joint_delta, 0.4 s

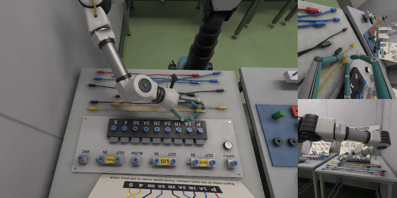R joints 69 70 -93 93 -36 51 143, 518 -171 25, 7 82 -57, 89 21 41, 22, tips 0 -17 198, 15 9 198, -15 8 198. Torso joints 305. Base. Camera 762 -381 654, -43 0 -90, 3 100 -1

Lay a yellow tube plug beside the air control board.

R497495499498500496497509t500497501i503502501m494503501 B500500500
